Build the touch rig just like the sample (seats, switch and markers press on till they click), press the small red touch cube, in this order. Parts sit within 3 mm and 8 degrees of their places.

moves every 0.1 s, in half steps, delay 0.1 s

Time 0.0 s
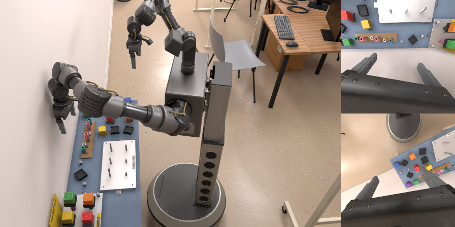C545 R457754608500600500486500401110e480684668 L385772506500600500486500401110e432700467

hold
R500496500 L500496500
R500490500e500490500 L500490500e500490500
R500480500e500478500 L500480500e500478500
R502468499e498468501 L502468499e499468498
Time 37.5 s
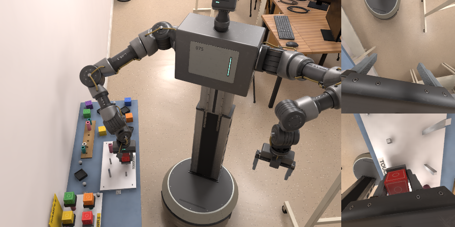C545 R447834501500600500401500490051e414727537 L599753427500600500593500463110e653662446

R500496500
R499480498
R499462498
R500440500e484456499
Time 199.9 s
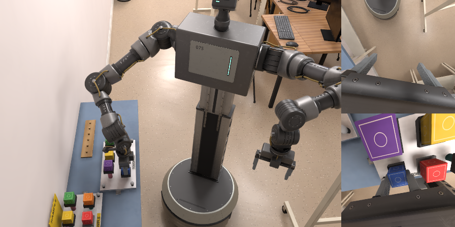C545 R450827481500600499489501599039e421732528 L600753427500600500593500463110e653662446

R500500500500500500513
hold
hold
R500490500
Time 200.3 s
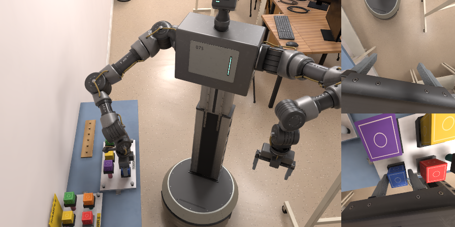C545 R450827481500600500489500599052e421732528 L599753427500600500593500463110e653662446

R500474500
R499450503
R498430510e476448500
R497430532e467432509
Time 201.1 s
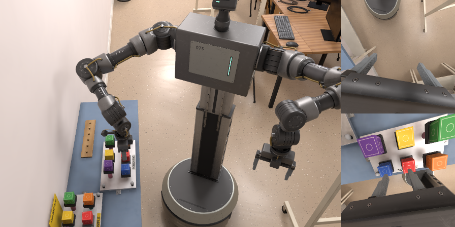C545 R448811495500600499488500599052e412718534 L600753427500600500593500463110e653662446

R495528533
R500528509502500499464
R502516499
R502510499
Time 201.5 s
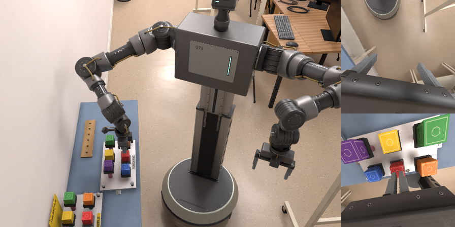C545 R447816501500600500488500599000e410720541 L599753427500600500593500463110e653662446

R500514500
R499518503
R498518501
R500514500
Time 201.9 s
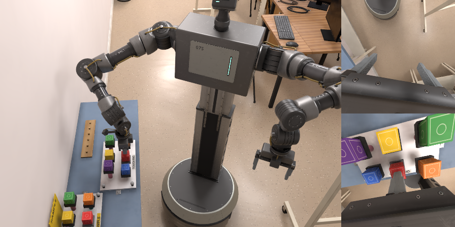C545 R447819501500600500488500599000e410722540 L600753427500600500593500463110e653662446

R502512499
R502508499
hold
hold
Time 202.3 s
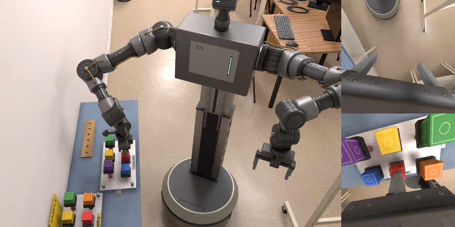C545 R447821501500600500488500599000e411723540 L600753427500600500593500463110e653662446

hold
R500486500
R501466502
R503442501
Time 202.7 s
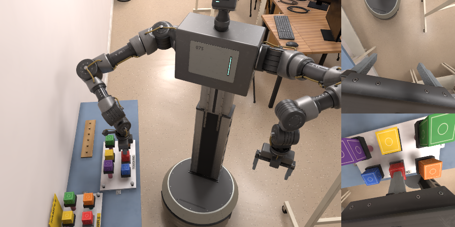C545 R447819501500600500487500599000e411722540 L599753427500600500593500463110e653662446

R511426499e489454494
R527420492e497438469
R545424488500500500540e508426446
R563436484500500500540e520424429
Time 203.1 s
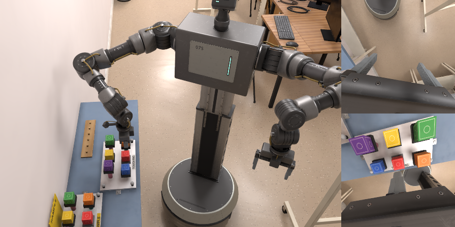C545 R451804500500600499488501599000e409713538 L599753427500600500593500463110e653662446

R575444481500500500540e534436421
R582454482502500499540e548446414
R584462481502500499540e557458414
R588472481502500499540e563470416
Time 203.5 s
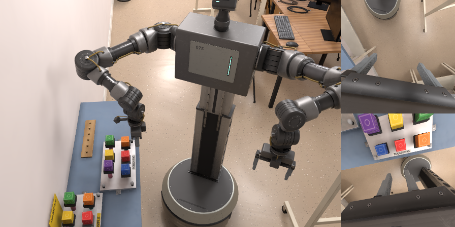C545 R464794497500600499488501599035e415700523 L600753427500600500593500463110e653662446

R590478480500500500531e573470416
R586486480e575476424
R578494482e567490436
R558504487e549504458
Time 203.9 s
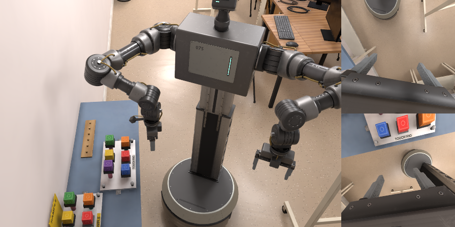C545 R485789492500600499488501599080e430693505 L600753427500600500593500463110e653662446

R536510492
R516510497
hold
hold
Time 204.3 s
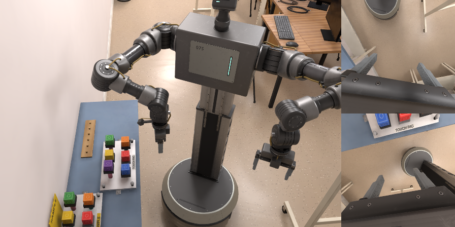C545 R492790491500600500488500599080e438694499 L600753427500600500593500463110e653662446

hold
hold
hold
hold
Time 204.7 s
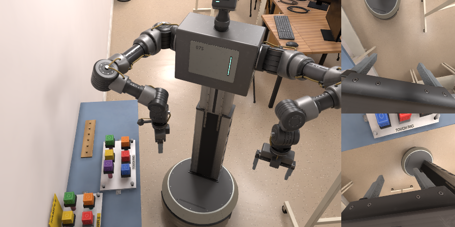C545 R492790491500600499488501599080e438695499 L600753427500600500593500463110e653662446

hold
hold
hold
hold
